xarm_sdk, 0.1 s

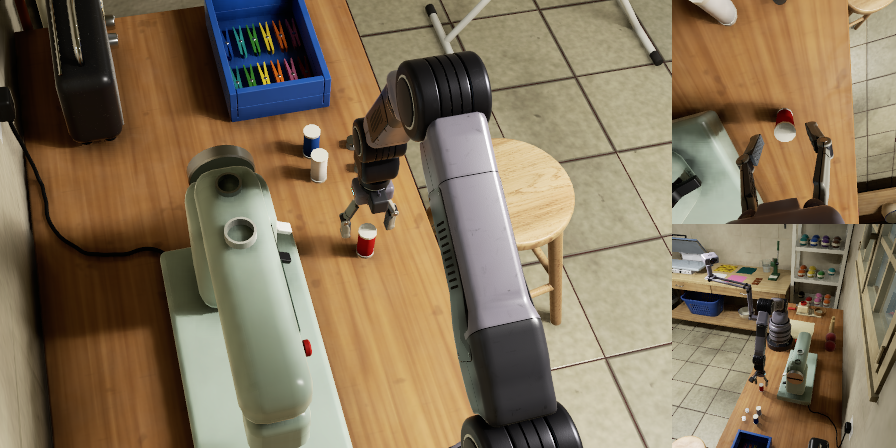R 466 1 70, -1 0 -100, 0 -100 0, 54. Camera -259 297 1202, 54 -18 -82, -25 -97 5
arm.set_servo_cartesian([466.4, 1.1, 70.2, -179.9, 0.4, 0.0])
arm.set_gripper_position(502)

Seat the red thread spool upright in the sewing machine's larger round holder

arm.set_servo_cartesian([466.3, 0.3, 48.6, -179.9, 0.4, 0.0])
arm.set_gripper_position(132)
